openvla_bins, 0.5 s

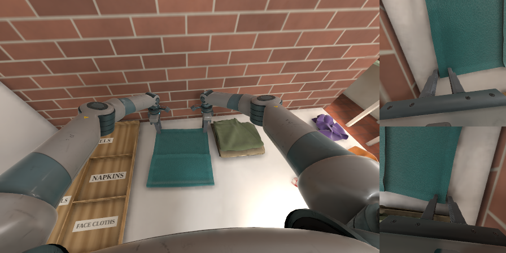R 102 15 962, 0 70 71, -7 -71 70, 33. L -212 22 956, 0 67 74, -1 74 -67, 33. Base. Head -7 51. Camera 1570, 0 -63 -78

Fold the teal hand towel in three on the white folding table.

129 128 129 128 128 128 52 128 128 128 128 128 128 52 128 128 128 128 128
